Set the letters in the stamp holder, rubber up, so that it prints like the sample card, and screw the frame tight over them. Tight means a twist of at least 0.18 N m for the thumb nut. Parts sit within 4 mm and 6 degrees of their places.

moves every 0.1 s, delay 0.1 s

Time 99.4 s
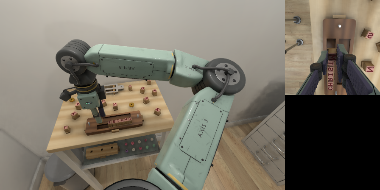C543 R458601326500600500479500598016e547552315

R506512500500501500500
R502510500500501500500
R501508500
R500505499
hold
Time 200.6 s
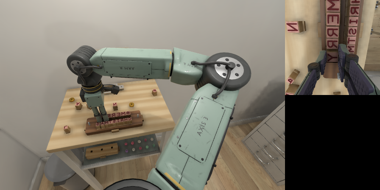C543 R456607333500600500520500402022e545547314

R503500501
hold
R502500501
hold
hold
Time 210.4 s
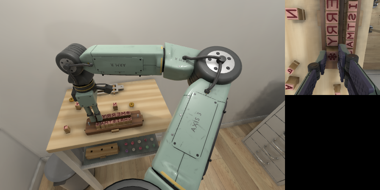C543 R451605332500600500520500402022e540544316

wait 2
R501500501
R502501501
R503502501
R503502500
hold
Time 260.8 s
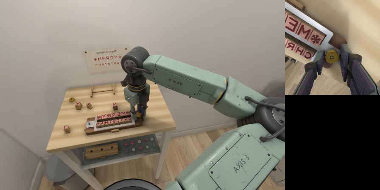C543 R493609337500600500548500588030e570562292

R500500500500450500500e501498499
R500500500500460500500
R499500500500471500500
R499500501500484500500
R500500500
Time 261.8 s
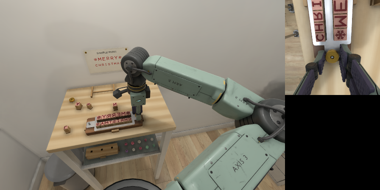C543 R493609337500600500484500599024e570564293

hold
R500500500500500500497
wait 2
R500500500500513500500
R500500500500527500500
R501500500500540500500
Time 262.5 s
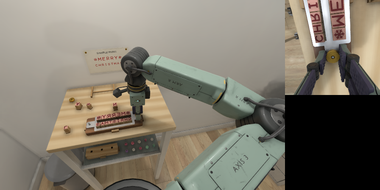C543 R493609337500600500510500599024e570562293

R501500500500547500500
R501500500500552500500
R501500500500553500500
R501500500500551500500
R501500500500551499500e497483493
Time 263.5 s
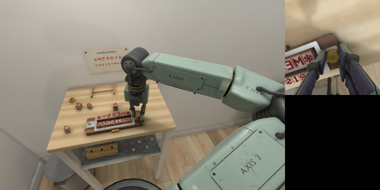C543 R493609337500600500594501465024e569550287

R501500499499550500500e499499500
R500500499500542500500e499499500
R500500500500530499500e501506503
R500500500500516499500e501510504
Re501505502
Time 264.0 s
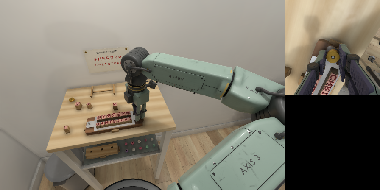C543 R493609337500600500553500415024e569551288

hold
hold
R500500500500500500506
hold
hold
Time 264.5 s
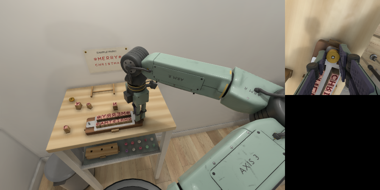C543 R493609337500600500553500415030e569551288

hold
R500500500500498500500
R500500500500487500500
R500500500500474500500
R500500500500461500500
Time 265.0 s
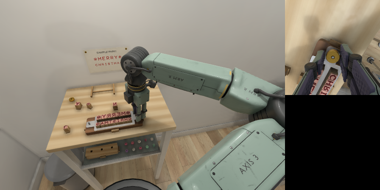C543 R493609337500600500573500432030e570553289

R500500500500452500500
R500500500500450500500
R500500500500449500500
R500500500500448500500e500506503
R500500500500449500500e499502502
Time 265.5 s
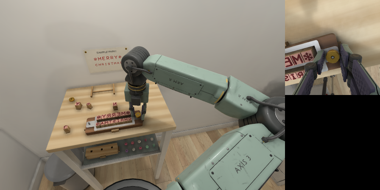C543 R493609337500600500598500519030e571562292

R500500500500448500500e499504503
R500500500500448500500e499499500
R500500500500449500500e499500501
R500499500500449500500e500496499
R500499500500449500500e500498500
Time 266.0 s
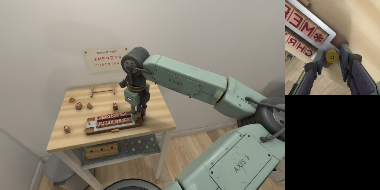C543 R493609337500600500539500592030e571562292

R501500499500451500500e500499499
R500500500500459500500e500495497
R500500500500470500500e500496499
R500500500500484500500e500501500
hold
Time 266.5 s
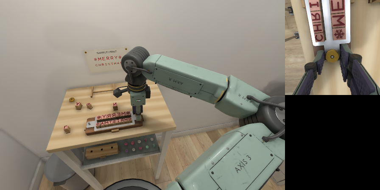C543 R493609337500600500485500599030e571561292

R500500500500499500500
hold
hold
R500501500500501500492
hold
R500500500500500500500
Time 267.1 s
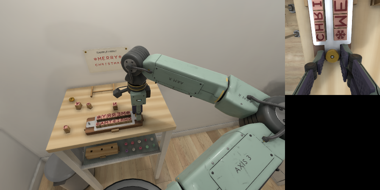C543 R493609337500600500485500599030e571561292

hold
hold
hold
hold
hold
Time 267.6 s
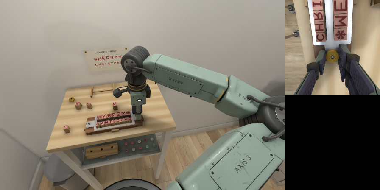C543 R493608337500600500485500599024e571561292

hold
R500500500500500500497
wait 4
R500500500500513500500
R500500500500527500500
R500500500500539500500
R500500500500547500500
R500500500500550500500
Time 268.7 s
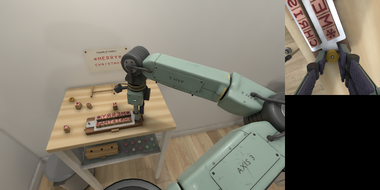C543 R493608337500600500538500593024e570555289

R500500500500552500500
R500500500500551500500e498489497
R500500500500551500500e499497500
R500500501500552500500e500501502
R500500501500553500500e499500501
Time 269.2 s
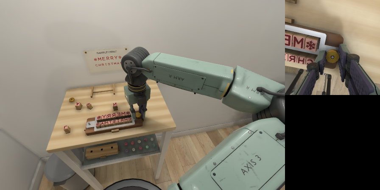C543 R493609337500600500597500523024e569550288

R500500501500552500500e498496499
R500500500500551500500e499500501
R500500500500552500500e500500501
R500500500500549500500e500503502
R500500500500542500500e499500500
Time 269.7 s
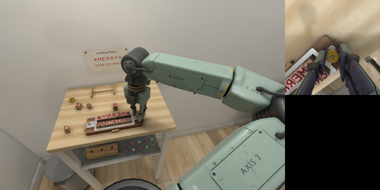C543 R493609337500600500569500428024e569550288

R500500500500531500500
R500500500500516500500
hold
hold
R500500500500500500506
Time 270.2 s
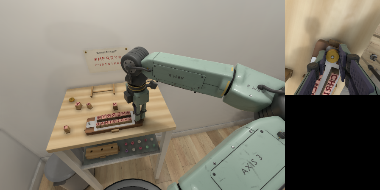C543 R493609337500600500553500415024e569548287

hold
hold
hold
R500500500500498500500
R500500500500487500500
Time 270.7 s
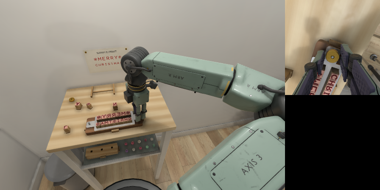C543 R493609337500600500555500417030e569548287

R500500500500474500500
R500500500500461500500
R500500500500452500500
R499500500500450500500
R499500500500448500500e502523509
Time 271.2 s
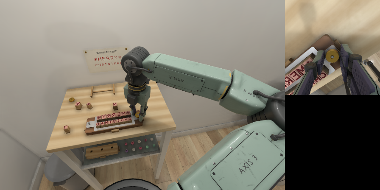C543 R493609337500600500596500473030e570556290

R500501500500449500500e501523509
R500501500500448500500e500510504
R500500501500449499500e499500501
R501500500500448499500e499505503
R500500500500448500500e500499500
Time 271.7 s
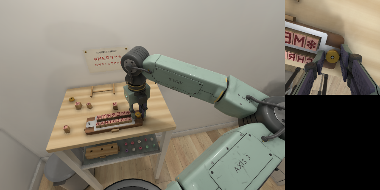C543 R493609337500600500571500570030e570562293

R500500500500448500500e500499500
R500500500500448500500e500497499
R500500500500450500500e500497498
R501500500500460500500e500501500
R500500500500471500500
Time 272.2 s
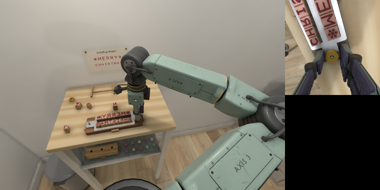C543 R493609337500600500494500600030e571562292

R500500500500484500500
hold
hold
R500500500500500500492
hold
hold
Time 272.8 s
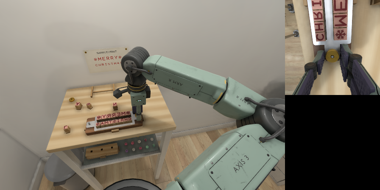C543 R493609337500600500484500599026e571563293

hold
R500500500500500500496
hold
hold
hold
R500500500500513500500
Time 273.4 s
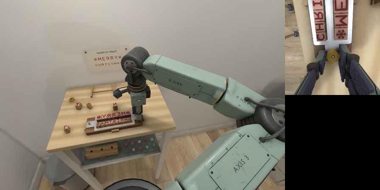C543 R493609337500600500484500599024e571563293

R499500500500527500500
R500500500500539500500
R500500500500548500500
R500500501500551500500
R500500501500551500500
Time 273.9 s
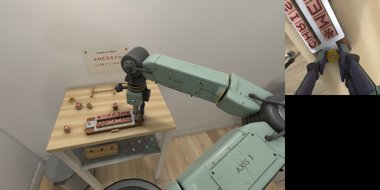C543 R493609337500600500546500589024e570555290

R501500501500552500500
R501500500500552500500e499490495
R501500500500551500500e500497498
R501500500500551500500e499496498
R501500500500552500500e500500500
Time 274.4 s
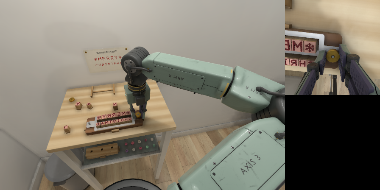C543 R493609337499600500600501502024e569549287

R501500500500551500500e500500500
R501500500500551500500e500502501
R501500500500551500500e499499500
R501500499499542500500e501505502
R501500499499529500500e501507502
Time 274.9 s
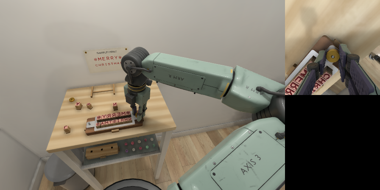C543 R493609337499600500568501427024e569550288

R501500500500515499500e500503501
R501500500500506499500
hold
hold
R501500500500499500514
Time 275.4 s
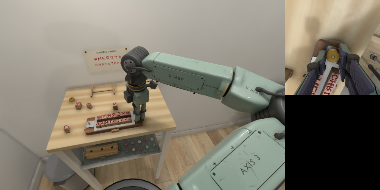C543 R493609337500600500552500415024e569550288

R501500500500499500506
hold
hold
R500500500500493500500
R500500500500481500500
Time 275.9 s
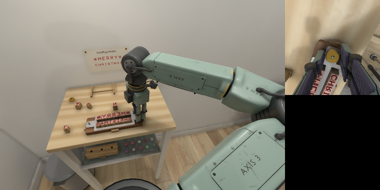C543 R493609337500600500556500417030e570551288

R500500500500468500500
R499500500500456500500
R499500500500450500500
R500500500500449500500
R501500500500448500500
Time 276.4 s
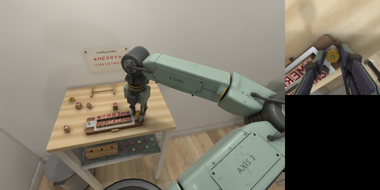C543 R493609337500600500596500472030e571560291

R500500500500449500500e500504502
R500500500500449500500e500502502
R500500500501448500500e500502501
R500501500501448500500e500499499
R500501500500447500500e500501500
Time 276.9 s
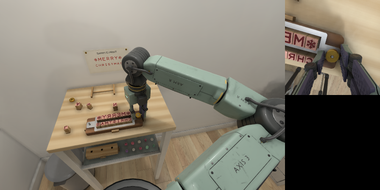C543 R493609337500600500571500570030e571562292

R500499500500448500500e499496499
R500499500500449500500e499500501
R500500500500455499500e500507503
R499500500500464500500e499499501
R499500500500477500500e500490497
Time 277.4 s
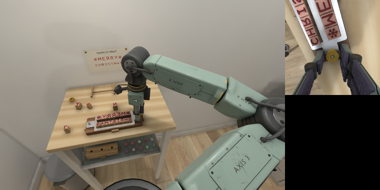C543 R493609337500600500493500600030e570562292

R500500500500490500500e500491497
hold
hold
hold
R500500500500500500492
hold
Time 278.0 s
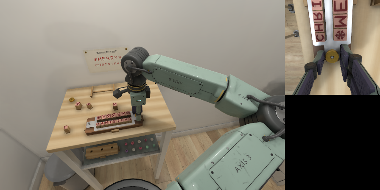C543 R493609337500600500484500599030e570560292

hold
hold
R500500500500501500497
hold
R500500500500500500500
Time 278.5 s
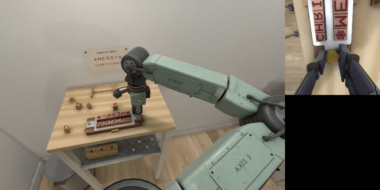C543 R493609337500600500485500599024e570560292

hold
hold
R500500500500513500500
R500500500500527500500
R500500500500539500500
R500500500500547500500
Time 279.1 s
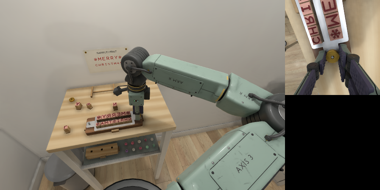C543 R493609337500600500520500598024e570556290

R500500500500551500500
R500500500500553500500
R500500500500552500500e499493498
R500500500500552500500e499498499
R500500500500552500500e500504501
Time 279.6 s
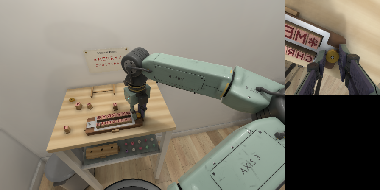C543 R493609337500600500591500541024e569550288

R500500500500552500500e499499500
R500499501500551500500e500499501
R500499500500553500500e499498500
R500499500500552500500e500501501
R500499500500549500500e500501501
